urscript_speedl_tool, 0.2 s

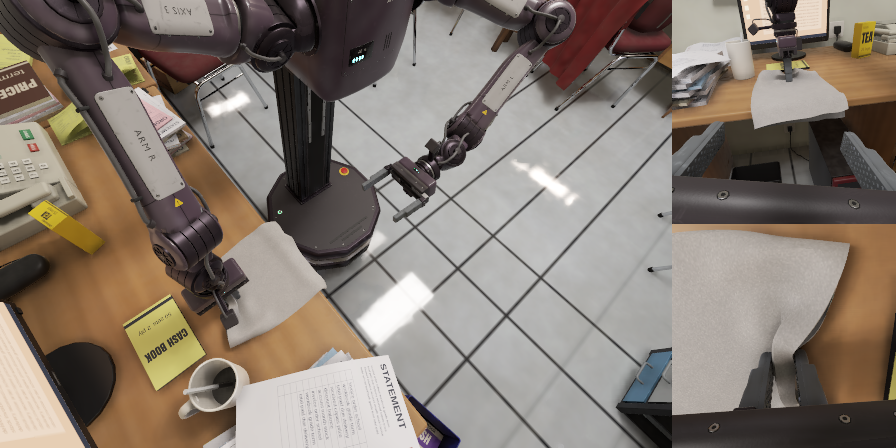R -194 699 185, 3 100 3, -77 4 -64, 19. L 147 622 405, -81 17 -56, -54 17 83, 110. Camera 712, 5 88 48, 100 -6 0

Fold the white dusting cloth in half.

speedl(in_tool([0.001, -0.012, 0.001, 0.00, 0.00, 0.00]), a=5) # right
rq_move(217) # right
speedl(in_tool([0.000, 0.000, 0.000, 0.00, 0.00, 0.00]), a=5) # left
rq_move(0) # left
